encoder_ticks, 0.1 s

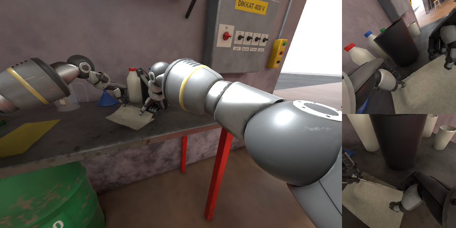R joints 150 -21 -82 42 -94 65 -97, 775 321 933, -27 58 -77, 94 -1 -34, 21, tips 13 16 105, 13 63 105, 5 36 62, -8 33 55, -18 32 50. L joints -31 103 102 91 91 -64 13, 779 430 959, 13 -15 -98, -99 5 -14, 0, tips 12 -33 105, 14 -44 106, 5 -38 53, -8 -36 47, -18 -35 43. Torso joints 24. Head 24 24. Camera 408 38 1128, 84 37 -41, 41 -91 0
3758,1811,1111,2530,976,2792,945,21,13,16,105,13,63,105,5,36,62,-8,33,55,-18,32,50,1697,3216,3205,3079,3080,1315,2198,0,12,-33,105,14,-44,106,5,-38,53,-8,-36,47,-18,-35,43,24,2321,2320

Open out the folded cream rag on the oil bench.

3758,1811,1111,2530,976,2792,945,15,13,21,105,13,58,105,5,36,62,-8,33,55,-18,32,50,1697,3216,3205,3079,3080,1315,2198,0,15,-51,98,17,-26,98,5,-38,52,-8,-36,47,-18,-35,43,24,2320,2320
